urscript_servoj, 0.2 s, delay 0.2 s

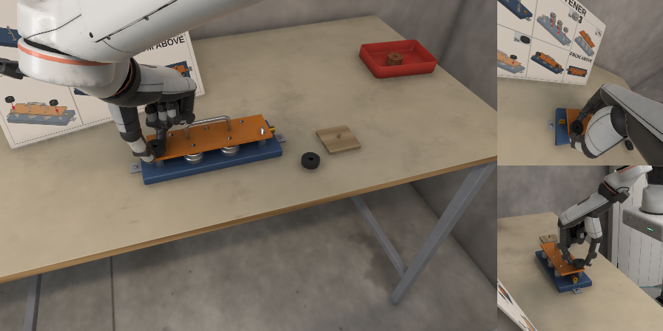R joints -41 34 85 -62 70 80, 640 341 75, 0 0 -100, 81 -59 0, 16, tips 21 41 176, 22 92 178, 10 64 89, -15 61 80, -31 59 72. Torso joints 465. Camera 139 359 507, 65 -25 -72, -36 -93 0
servoj([-0.7173, 0.6015, 1.4814, -1.0813, 1.2180, 1.4031])
rq_move(225)
set_thumb([0.021, 0.041, 0.176])
set_index([0.022, 0.092, 0.178])
set_middle([0.010, 0.064, 0.089])
set_ring([-0.015, 0.061, 0.080])
set_little([-0.031, 0.059, 0.072])
set_torso([0.465])

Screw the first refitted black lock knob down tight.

servoj([-0.7328, 0.7114, 1.3009, -1.1154, 1.5095, 1.4659])
rq_move(254)
set_thumb([0.023, 0.049, 0.174])
set_index([0.023, 0.081, 0.175])
set_ring([-0.015, 0.061, 0.079])
